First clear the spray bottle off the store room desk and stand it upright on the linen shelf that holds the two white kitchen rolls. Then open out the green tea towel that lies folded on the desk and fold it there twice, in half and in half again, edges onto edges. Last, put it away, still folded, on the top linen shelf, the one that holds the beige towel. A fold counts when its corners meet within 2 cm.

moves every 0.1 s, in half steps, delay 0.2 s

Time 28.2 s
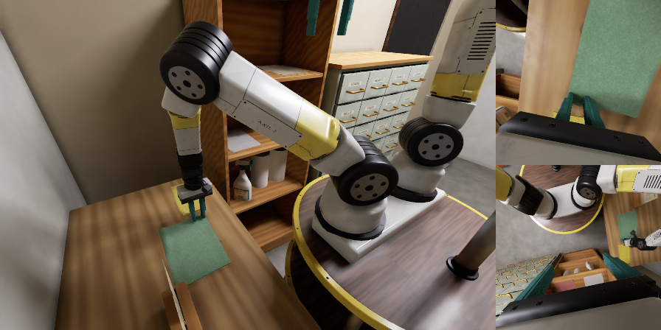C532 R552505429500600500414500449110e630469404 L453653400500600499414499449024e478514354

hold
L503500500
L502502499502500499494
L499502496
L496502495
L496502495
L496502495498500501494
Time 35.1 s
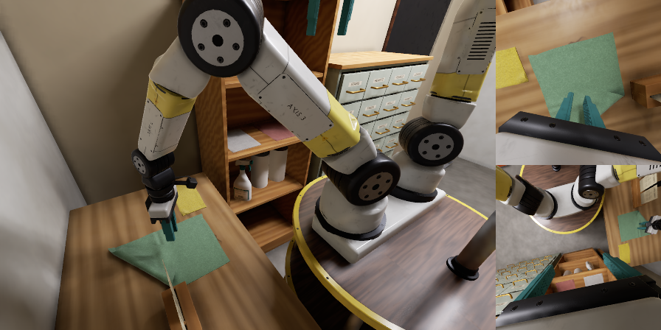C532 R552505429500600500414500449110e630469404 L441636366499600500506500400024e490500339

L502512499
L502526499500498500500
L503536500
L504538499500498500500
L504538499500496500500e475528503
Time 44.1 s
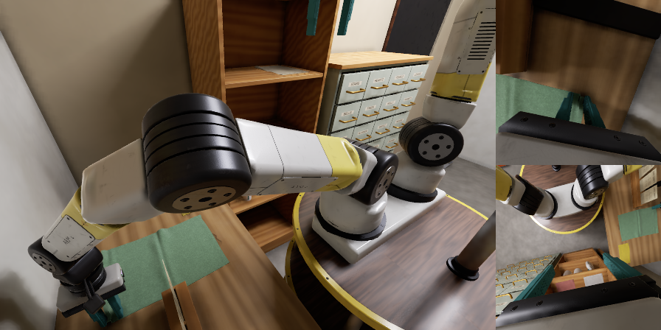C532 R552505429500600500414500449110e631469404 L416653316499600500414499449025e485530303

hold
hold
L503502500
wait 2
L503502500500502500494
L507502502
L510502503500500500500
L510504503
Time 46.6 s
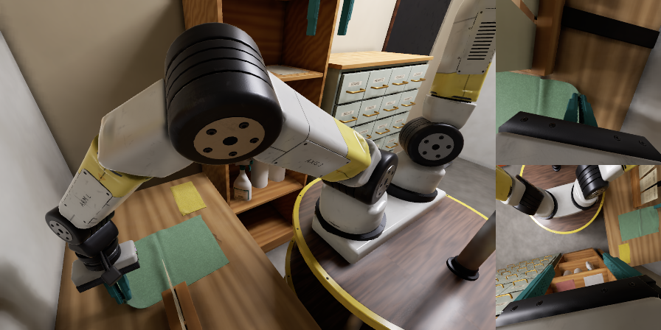C532 R553505429500600500414500449110e630469404 L428636323499600500414499450006e496509308

L572464544e541446525
L577476547e537450530
L580490548e531458529
L580502545e524466529
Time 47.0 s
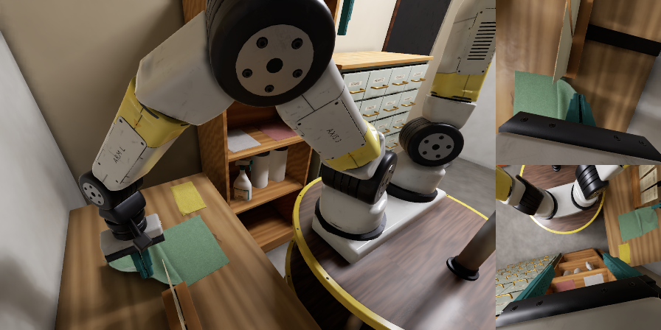C532 R552505429500600500414500449110e630469404 L443626332499600500414499450002e505497313

L579516543e514476529
L576530543e500486527
L571544542e485498526
L564552540e471508529
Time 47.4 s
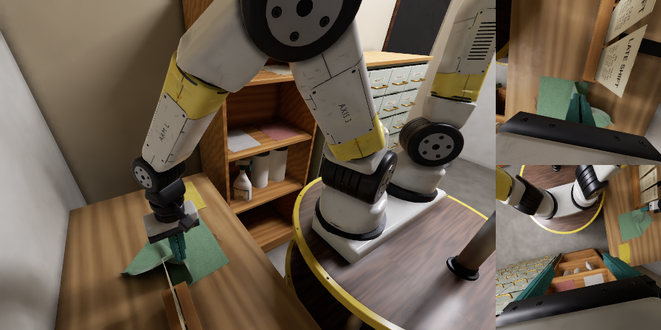C532 R552505429500600500414500449110e630469404 L460628342500600500414500449002e509491320

L553552531e463516527
L541550522
L532548516
L522544513
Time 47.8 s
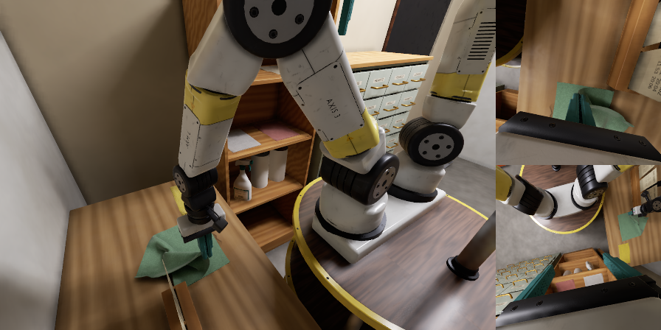C532 R552505429500600500414500449110e630469404 L472640350500600500414500449002e501494326

L517538510
L513532508
L508518504
hold
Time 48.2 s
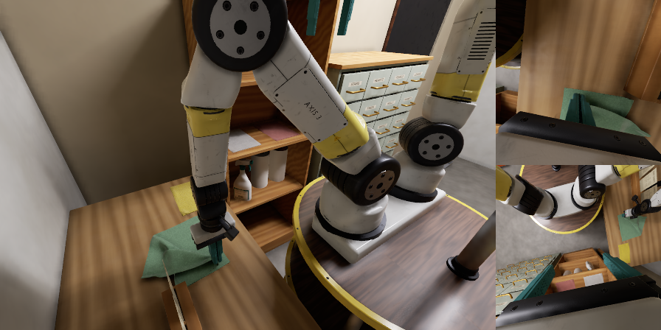C532 R552505429500600500414500449110e630469404 L477650353500600500414500449002e493498333

hold
hold
L502500499500500500528
hold
hold
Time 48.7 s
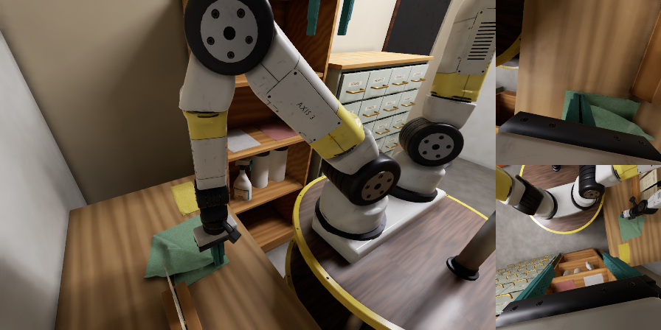C532 R552505429500600500414500449110e630469404 L477651353500600500414500449002e493499334

L503498500
hold
hold
L504498499
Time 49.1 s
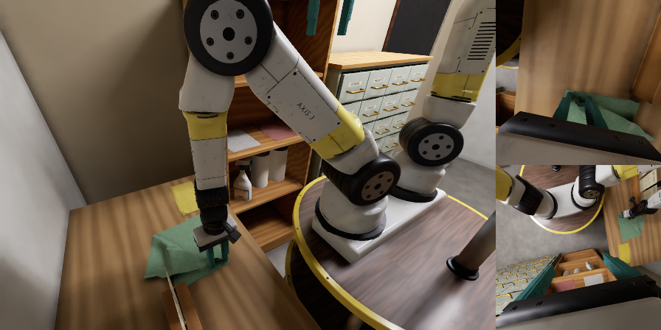C532 R552505429500600500414500449110e630469404 L477652354500600500414500449030e492499334

L515502507
L525504514
L533498518
L531488519500498500500
L512466513500492500500e528476497
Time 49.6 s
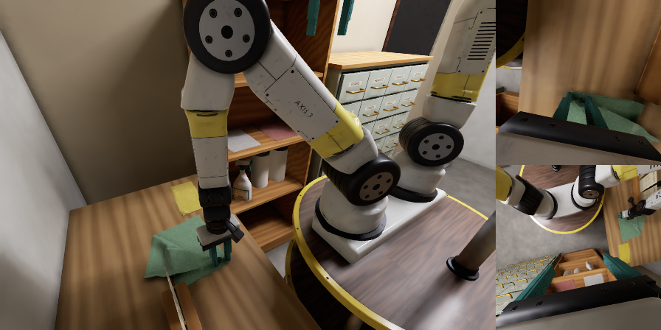C532 R552505429500600500414500449110e630469404 L481652356500600500414500450030e492498339

L491448504500484500494e545466477
L473454497500476500500e536476468
L455472493500470500500
L446486490500466500504
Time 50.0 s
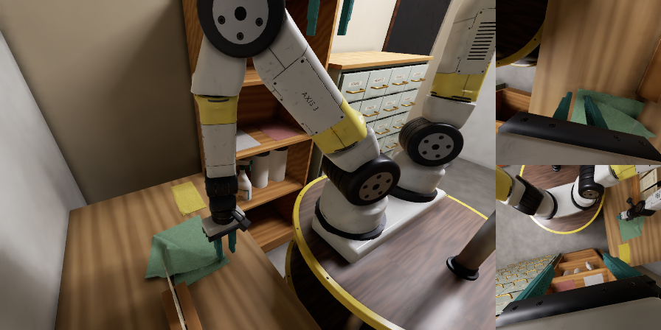C532 R553505429500600500414500449110e630469404 L481644358500600500419500442030e500492336

L446488488500464500500
L446488488500464500500
L444488489501466502500
L446488490501466502500
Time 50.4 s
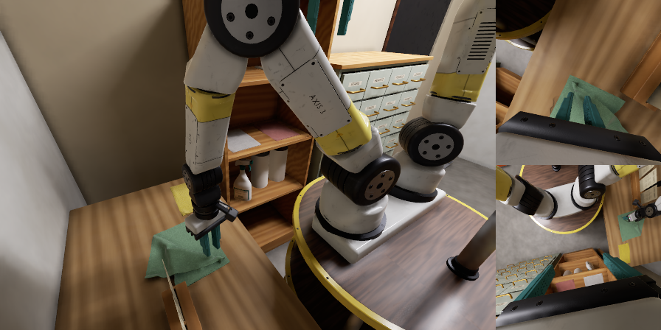C532 R552505429500600500414500449110e630469404 L469641356500600500437500423024e499494331

L444488489500464500500
L444488489500464500500
L444488489500466503500e487514492
L444488489500466503500
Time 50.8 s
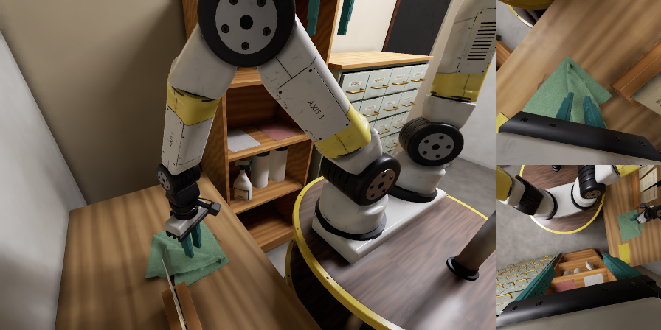C532 R552505429500600500414500449110e630469404 L456638353501600500460500408024e497496329

L443488487500464500500
L443486487500464500500
L444486489500466500500
L447488492498466501500
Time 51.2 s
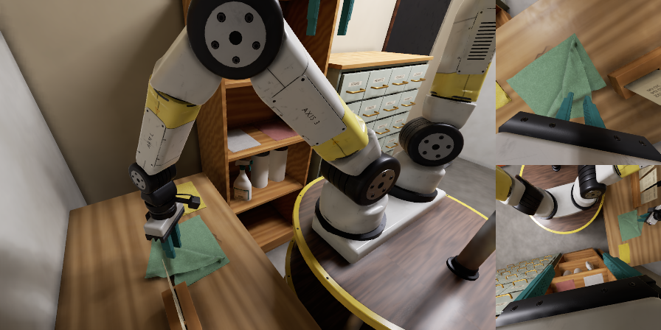C532 R552505429500600500414500449110e631469404 L443636351501600500487500401024e493500328

L450490492500468503500
L461492494501476502500
L474494495500484500500
L488498497500492500500
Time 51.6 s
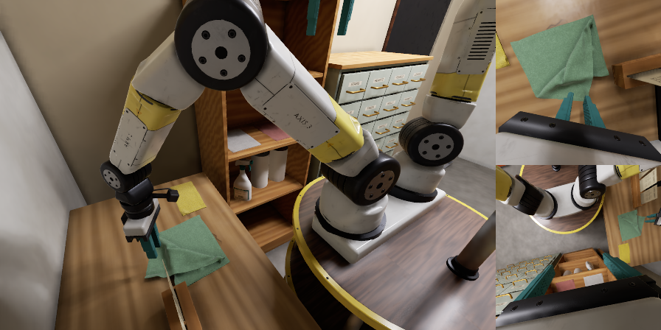C532 R552505429500600500414500449110e631469404 L432634349500600500511500401024e490503330

hold
hold
L502510493498498501500
L500526487
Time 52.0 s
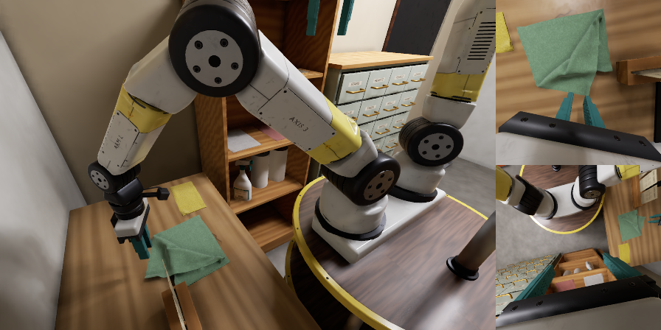C532 R552505429500600500414500449110e631469404 L429634349500600500517500401024e489504330

L500548480500498503500
L499564476500496503500e472540486
L501558482
L501542492500498500500
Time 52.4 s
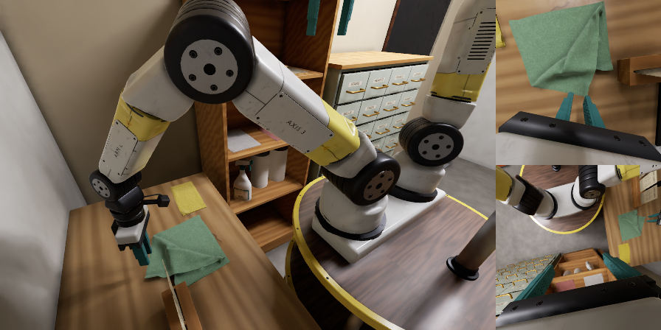C532 R552505429500600500414500449110e631469404 L429642345500600499519499402024e485510328

L500532497
L500526497
L500514497
L502502499
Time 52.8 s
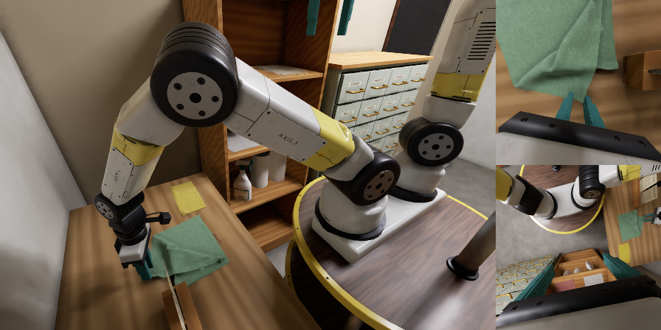C532 R552505429500600500414500449110e631469404 L428652344500600499520499402024e481515328

hold
hold
hold
L502500499
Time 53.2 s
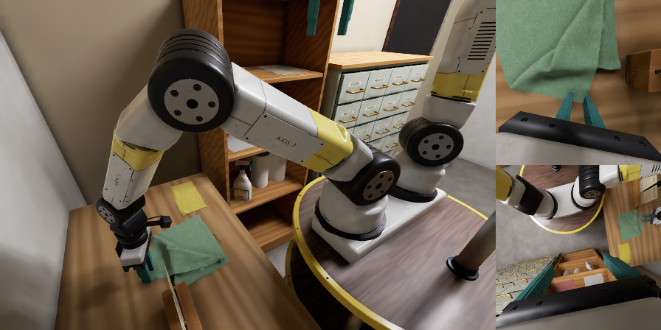C532 R552505429500600500414500449110e631469404 L428653344500600499520499402024e481516328

L503502500
L503502500
L503504500500500500494
L501504502
L501504504
L500502507
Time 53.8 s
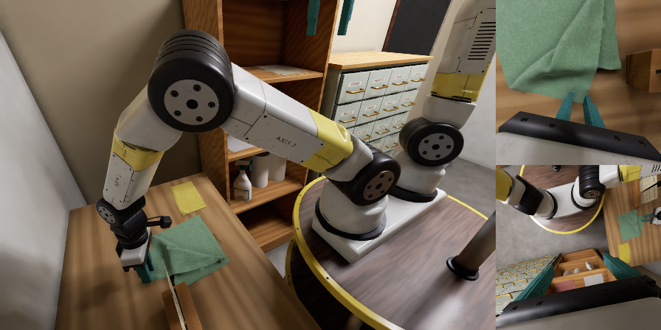C532 R553505429500600500414500449110e630469404 L428653344500600499520499402024e480516328

L502502509500500500494
L502502509
L503504508500500500496
L502502509
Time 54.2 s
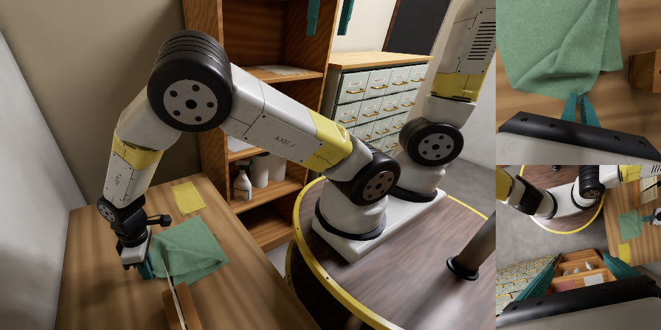C532 R552505429500600500414500449110e630469404 L427653345500600499520499402013e480516329

L502502506500500500497
L502502503
L504504502500500500497
hold
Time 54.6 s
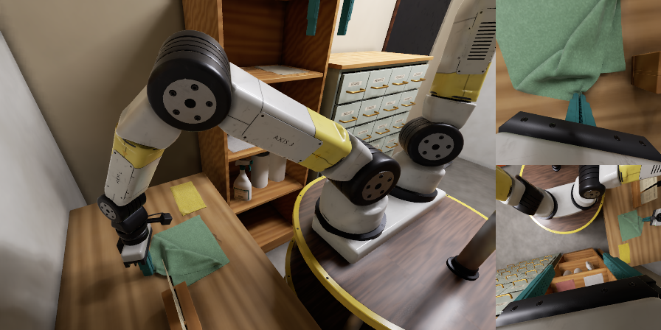C532 R552505429500600500414500449110e630469404 L427653346500600499520499402003e480516330

L503504500
L503504500500500500504
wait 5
L505484506501506502500
L508466514501514502500
L515444527500524500500
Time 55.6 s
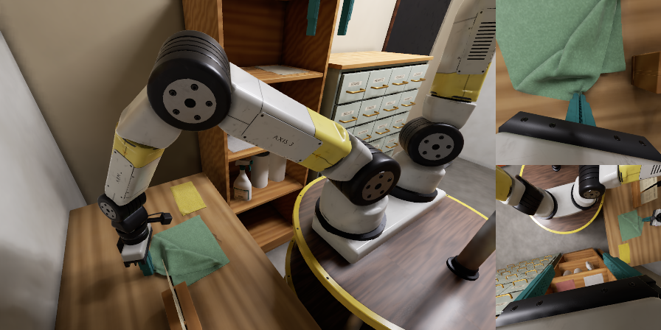C532 R552505429500600500414500449110e630469404 L427653347500600499519499402002e480515330

L523430541500534500500
L526428553500536500500
L529436563500536497500
L535450574500538497500
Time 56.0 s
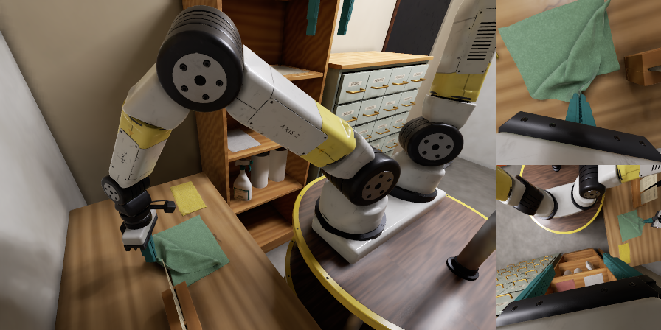C532 R552505429500600500414500449110e631469404 L431641354498600499498499400002e487505333

L538464579500538500500e514478522
L539482583500538500500
L537500584502536499500
L535518584502536499500
